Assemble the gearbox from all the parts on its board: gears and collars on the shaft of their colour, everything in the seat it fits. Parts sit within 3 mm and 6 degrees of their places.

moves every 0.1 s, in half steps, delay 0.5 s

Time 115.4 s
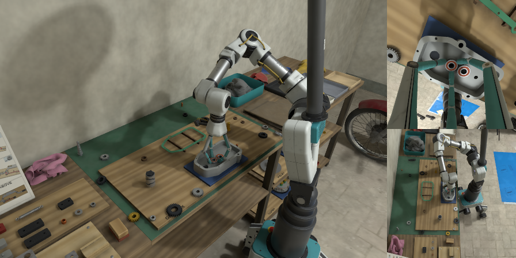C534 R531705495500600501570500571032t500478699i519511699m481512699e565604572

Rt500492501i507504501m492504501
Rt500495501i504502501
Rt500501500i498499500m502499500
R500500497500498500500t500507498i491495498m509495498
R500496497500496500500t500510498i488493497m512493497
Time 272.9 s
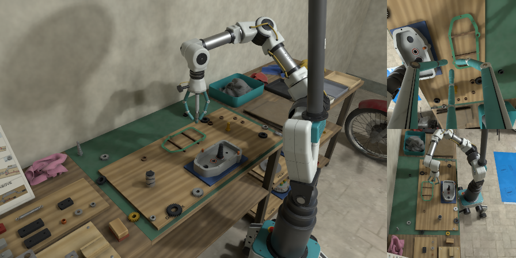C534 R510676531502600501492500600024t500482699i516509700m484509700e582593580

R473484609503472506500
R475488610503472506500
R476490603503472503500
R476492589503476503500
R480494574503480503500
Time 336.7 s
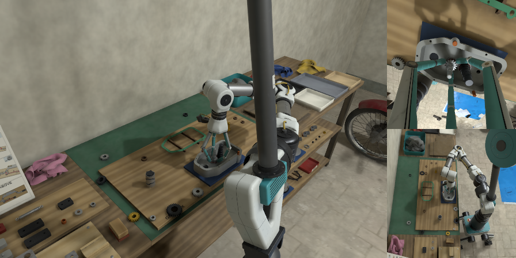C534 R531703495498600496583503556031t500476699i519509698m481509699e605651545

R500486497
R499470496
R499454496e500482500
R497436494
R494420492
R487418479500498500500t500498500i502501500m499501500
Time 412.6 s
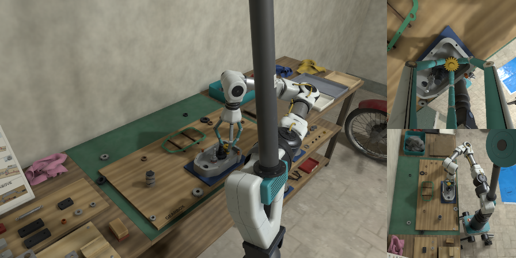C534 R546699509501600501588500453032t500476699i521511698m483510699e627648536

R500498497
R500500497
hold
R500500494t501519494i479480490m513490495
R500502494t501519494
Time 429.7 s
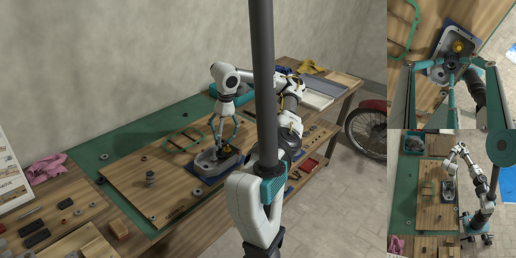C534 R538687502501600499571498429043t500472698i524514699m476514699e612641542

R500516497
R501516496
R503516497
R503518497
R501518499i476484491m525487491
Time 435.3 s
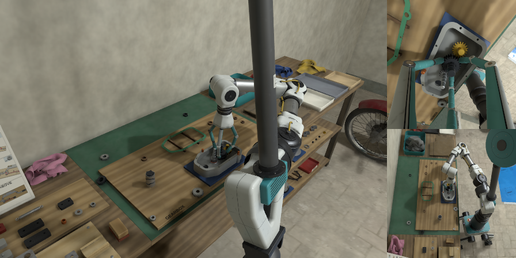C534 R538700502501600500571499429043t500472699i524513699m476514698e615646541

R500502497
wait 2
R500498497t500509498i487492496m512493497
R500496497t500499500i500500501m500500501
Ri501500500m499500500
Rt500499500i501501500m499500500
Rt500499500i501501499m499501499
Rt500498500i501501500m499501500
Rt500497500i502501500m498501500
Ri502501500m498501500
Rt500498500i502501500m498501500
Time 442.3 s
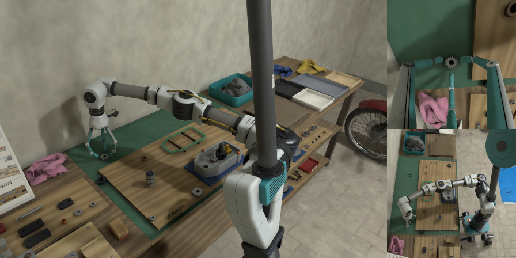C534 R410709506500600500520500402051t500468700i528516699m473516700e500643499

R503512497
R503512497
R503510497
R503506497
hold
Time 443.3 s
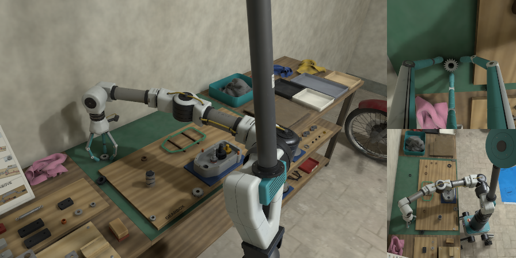C534 R410714505500600501520501402051t500468700i528516699m473516700e500645500

Rt500506500i496497500m505497500
Rt500506500i496497500m505497500
Rt500501499i496498500m501499499
Rt500505498i496498499m505496498
Rt500513496i487492496m515490495
Rt500520494i478487492m525485491
Rt500522493i475485490m527483489
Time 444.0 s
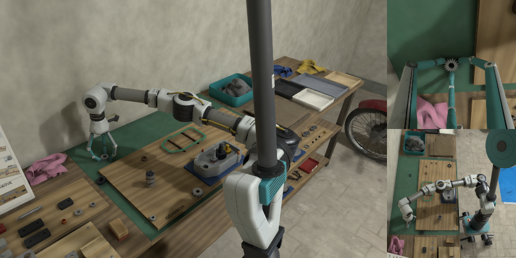C534 R410714505500600501520501402037t500476700i523513699m479513700e500645500

R503498497
Rt500518494i479488492m521485491
Rt500514496i483490494m518487493
hold
hold
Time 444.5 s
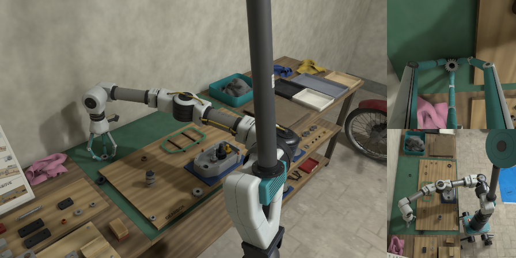C534 R410714505500600501520501402032t500479699i520512699m481512699e500645500

hold
R503496497
R501494496
R501492496
R503490494
R503490494
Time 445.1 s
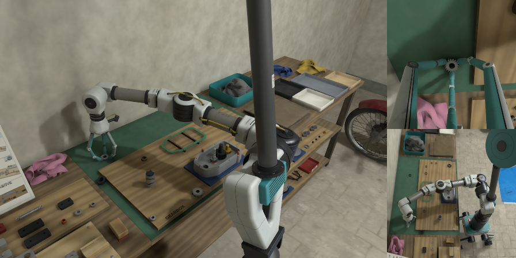C534 R410714505500600501520501402032t500479699i520512699m481512699e500645500

R503490497
hold
hold
hold
R503494497
R503492497
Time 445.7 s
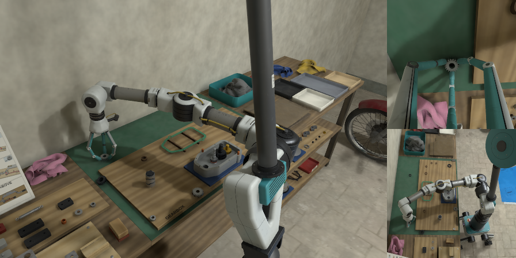C534 R410713505500600501520501402032t500479699i520512699m481512699e500645500

R503486497
R506482497
R506480497i483489494m518486493
R507480496
R506484494
R503488494
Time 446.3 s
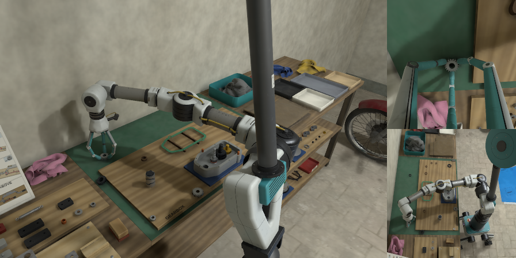C534 R410712505500600501520501402032t500479699i520512699m481512699e500644499

Rt500516496i481488493m520485492
Rt500518494i478486491m523483490
Rt500521494i476485490m525482489
hold
hold
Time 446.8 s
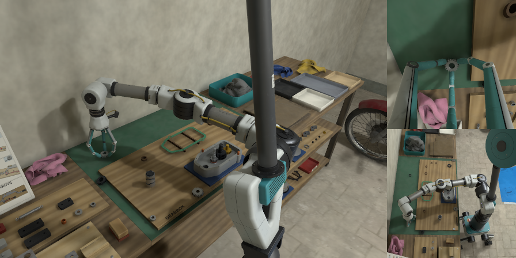C534 R411709505500600501520501402032t500479699i520512699m481512699e501642500

R508492497
R513486496
R521474496
R528462494
R538450496
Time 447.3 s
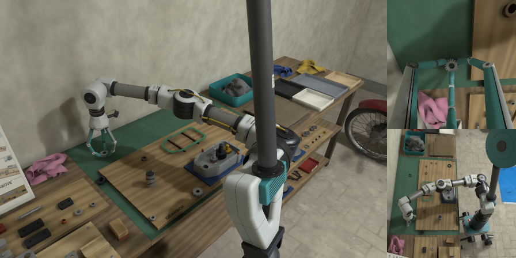C534 R410709505500600501520501402031t500479699i519511698m481511699e501642500

R547442496
R554440494
R559446491499500499500
R566458490
R574472489499502499500
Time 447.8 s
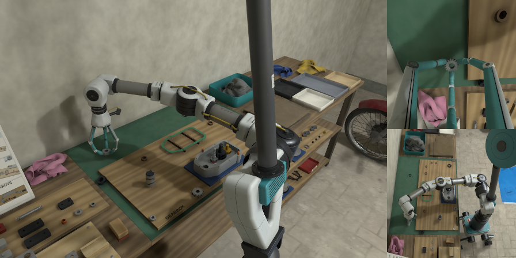C534 R414704505500600501520501402031t500479699i519511698m481511699e503640504

R578478490
R581478493499504499500
R581480493
R581484490499504499500e561492547
R582484491499504499500
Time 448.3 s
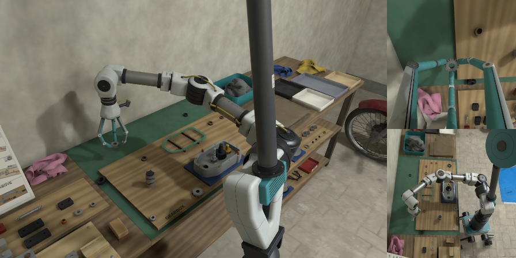C534 R426694504500600501520501402031t500479699i519511698m481511699e513634514

R582482491499504499500i477484490
R581480493500504500500
R579482491500504500500
R579482491
R579482491499504499500
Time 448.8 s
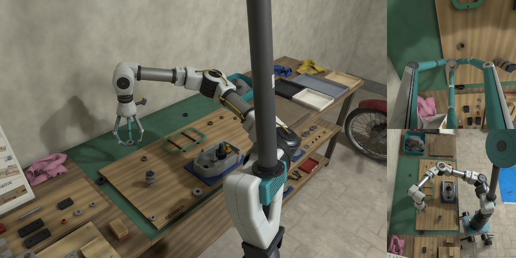C534 R441691502500600500517500402031t500479699i519511698m481511699e527632526

R579484491499504499500
R581488493499504499500
R582488491
R581486490499504499500
R581484490
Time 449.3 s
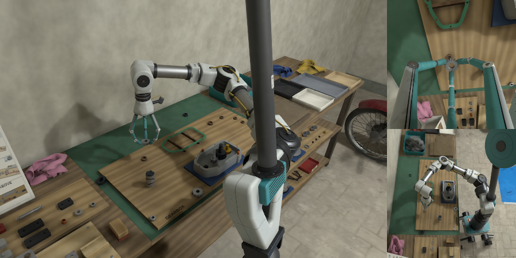C534 R459687501499600500514501401031t500479699i519511698m481511699e540630534

R579484491
R579486491500502500500
R581486490e568500514
R581488490
R581490493
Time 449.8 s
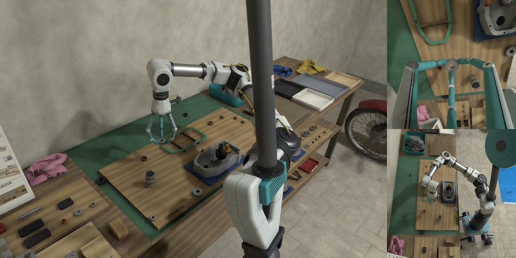C534 R475685500499600500512500401031t500479699i519511698m481511699e554630540

R581494490500500497500i478484491
R581494487
R582492486
R582490489
R581492493
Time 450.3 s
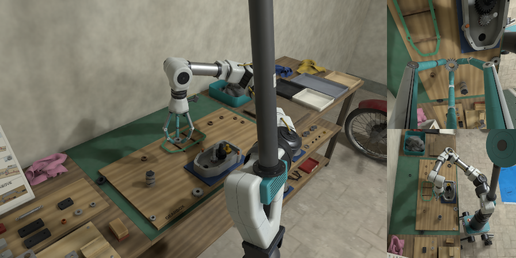C534 R494682498498600500510500401031t500479699i519511698m481511699e567630543

R579492494
R579494491
R578496490
R565502491
R549506493
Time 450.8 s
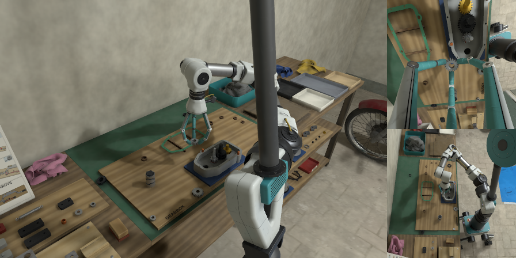C534 R511681496499600500510500401031t500478699i519511698m481511699e581632545

R534512494
R523516494
R514516494
R508514494
R504508496
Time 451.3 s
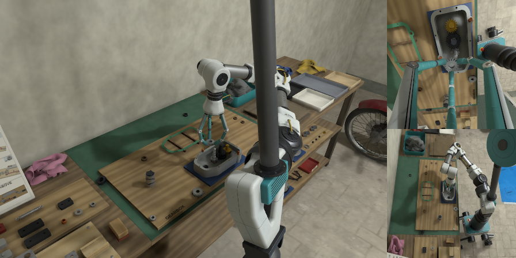C534 R525681495499600500511500401031t500478699i519511698m481511699e595634544

R503504497
hold
hold
hold
hold
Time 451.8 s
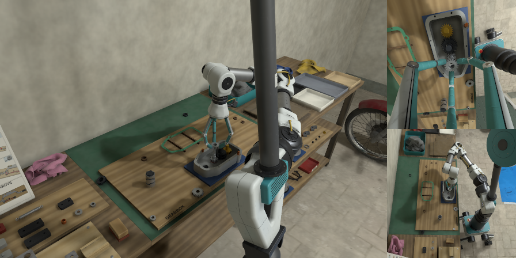C534 R531685495499600500511500401031t500478699i519511698m481511699e600637544

hold
R499498496m524482490
hold
R497498497
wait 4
R503498497
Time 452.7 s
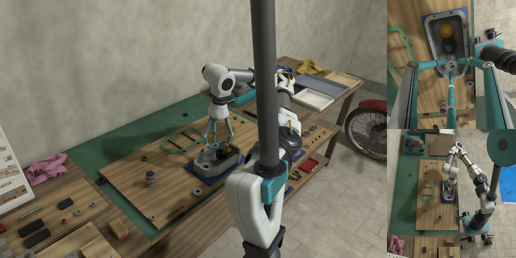C534 R531685495499600500510500401030t500478699i519510698m481511699e601637544

R501500499500502500500
Re514498497
R500502497
hold
R500500497
hold
R499502496
R499504496
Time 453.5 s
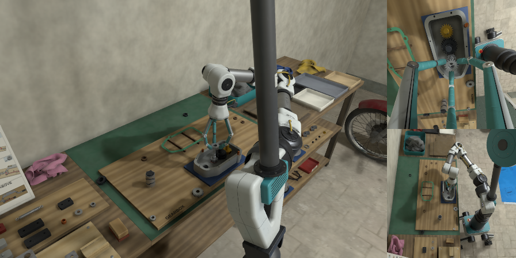C534 R531686495499600500510500401030t500478699i519510698m481511699e601637544

R501510496
R501514496
R501516496
R500518494
R500518494
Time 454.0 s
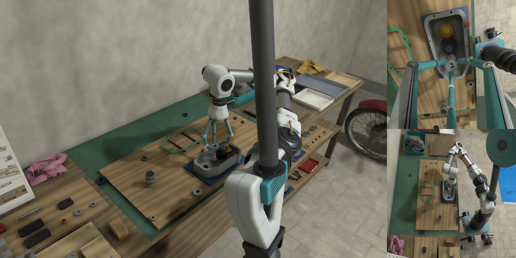C534 R531687495499600499510500400030t500478699i519510698m481511699e601637544

R501516496
R500512497
R500510500
hold
hold
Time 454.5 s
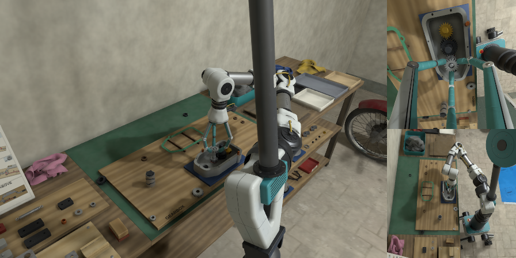C534 R531690495499600500510500400030t500478699i519510698m481511699e602638544

Rt499521493i478485491m523481489
hold
hold
R499498496501502501500
R499500496503502500500
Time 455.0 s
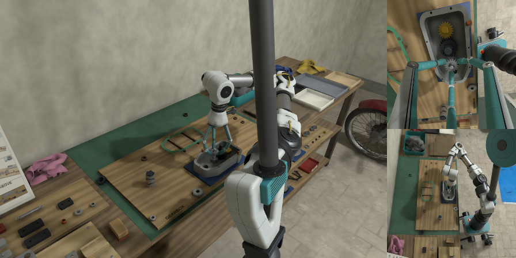C534 R531693495499600500510500400030t500478699i519510698m481511699e602639544

R499500496504500501500
R499500496
R499498496503500500500
R499500496
R499502496
R500504497
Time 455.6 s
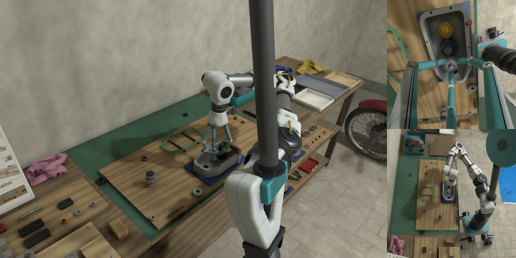C534 R530693495499600500509500400030t500478699i519510698m481510699e602639544

R500506497
R500508497t500522493i476487491m526486490
R499508496
R499506496
hold
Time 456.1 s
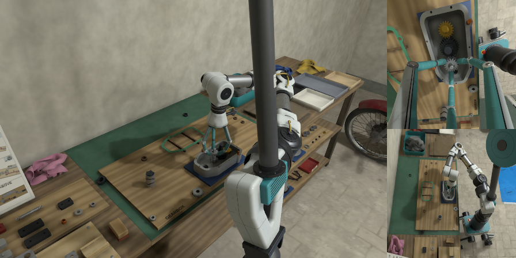C534 R530694495499600502509502400030t500478699i519510698m481510699e601639544

R501502496m525483490
hold
hold
hold
hold
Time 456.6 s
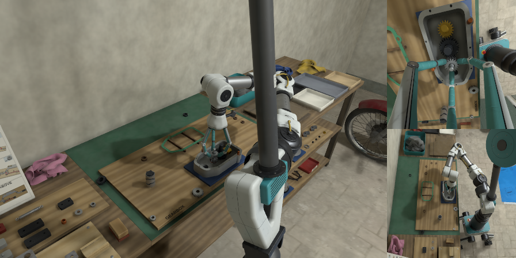C534 R530696495499600502509502400030t500479699i519511698m482511699e601640544

R501498499
hold
R501500499
hold
hold
hold
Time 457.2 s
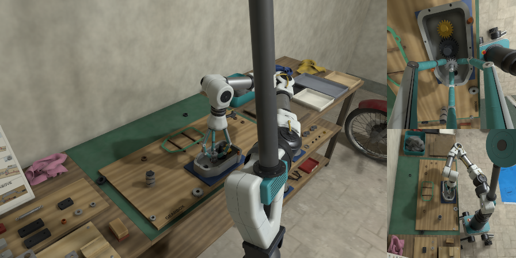C534 R530696495499600502509502400030t500479699i519511698m482511699e601640544

R500498497500498500500
R501500499
hold
hold
R500500497
R499502496
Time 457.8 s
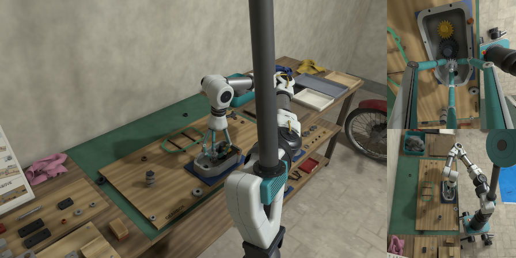C534 R530697495499600502509502400030t500479699i519511698m481511699e602640544

R499504496
R499504496
hold
R501502496
hold
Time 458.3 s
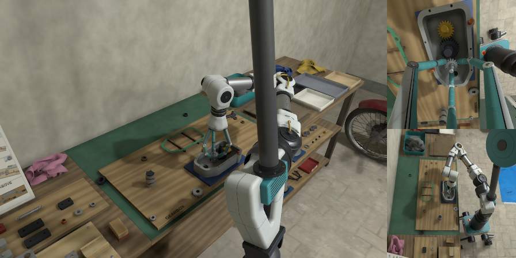C534 R531697495499600502510502400030t500479699i519511698m481511699e602640544

hold
hold
Rt500520494i477485491m525482489
R499498499
hold
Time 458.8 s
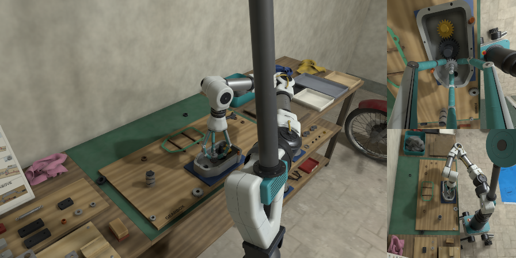C534 R530698495499600502510502400030t500479699i519511698m481511699e602641544

R499500499
R500500497
R500502497
hold
R501502499
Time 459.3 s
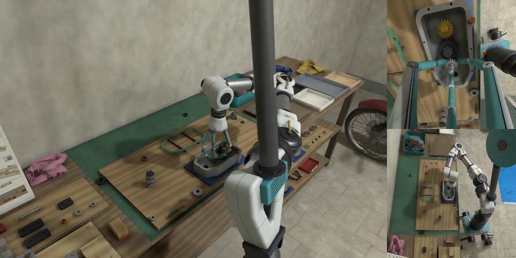C534 R530699495499600502510502400030t500479699i519511698m481511699e602641544

R501502499
R501502499
R500502497
hold
hold
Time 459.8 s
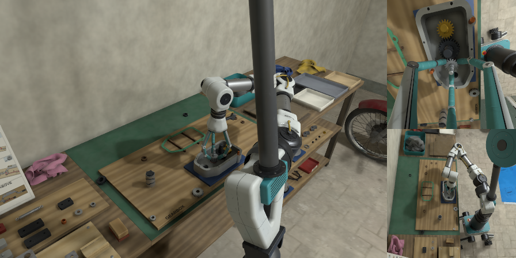C534 R530699495499600502510502400030t500479699i519511698m481511699e602641544

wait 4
R500502497
hold
hold
R500498497t500510497i488493496m513491495
R500496497t500501500i500500501m500500501
Rt500499500i501500500m499500500
Rt500499500i501500500m499500500
Rt500499499i501500499m499500499
Rt500498500i501501500m499501500
Rt500497500i503502500m497502500
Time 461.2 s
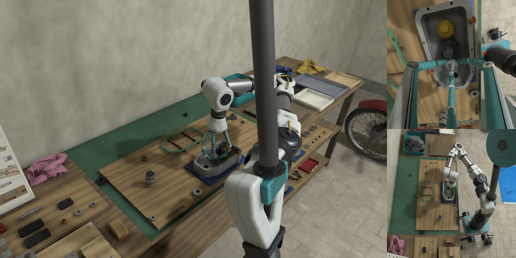C534 R530700495499600502510502400032t500478699i520511698m481511699e602641544

Rt500497500m498501500
Ri501501500m498501500
Rt500499500
R501492496i500500501
R501482496m499500500
R500464494t500499500i501500500
R500446494
R503428497501498501500t500498500i502501500m499501500
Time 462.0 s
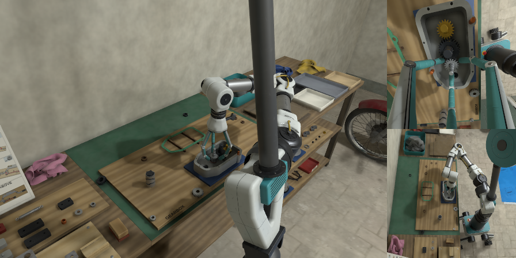C534 R530700495499600502510502400043t500472699i524514699m476514699e602641544

R511416503500496500500i501501500e513474493
R527424518501490499500t500498500i502501500m498501500
R550450541501482499500
R568478562500474500500t500498500i502501500m498501500
R581496575500470500500
